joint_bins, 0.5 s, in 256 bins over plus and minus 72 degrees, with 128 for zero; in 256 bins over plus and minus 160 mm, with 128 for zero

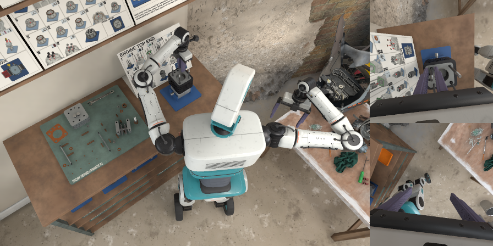R joints 73 109 -56 135 -63 105 -119, 196 -388 179, -18 10 -98, -50 -87 0, 128. L joints 105 18 -95 63 -77 96 -15, 567 120 202, 1 -1 -100, -87 -50 0, 19. Torso joints 402. Base. Camera -411 228 1465, 44 -6 -89, -10 -99 2

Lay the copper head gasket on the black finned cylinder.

128 128 128 128 128 128 128 255 130 127 129 126 129 131 127 39 128 128 128 128
